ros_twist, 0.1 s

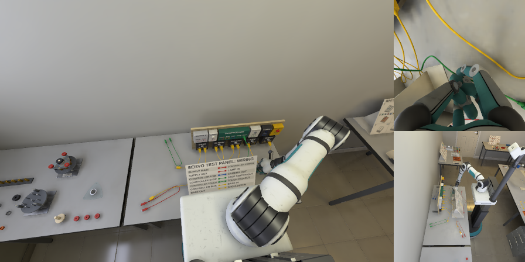R 395 -304 838, 30 36 -88, -91 -17 -38, 18, tips 0 32 86, 6 -5 143, -5 -10 125, -7 3 142, 18 6 102. Base. Camera 15 173 1875, 59 -9 -80, -14 -99 0

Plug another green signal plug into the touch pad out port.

twist: {linear: {x: 0.000, y: 0.000, z: 0.000}, angular: {x: 0.00, y: 0.00, z: 0.00}}
gripper: {position: 0.029}
thumb: {thumb_x: 0.000, thumb_y: 0.000, thumb_z: 0.000}
index: {index_x: 0.127, index_y: -0.042, index_z: 0.067}
middle: {middle_x: 0.000, middle_y: 0.000, middle_z: 0.000}
ring: {ring_x: -0.080, ring_y: 0.109, ring_z: 0.065}
little: {little_x: 0.000, little_y: 0.000, little_z: 0.000}
cmd_vel: {linear: {x: 0.000, y: 0.000}, angular: {z: 0.00}}
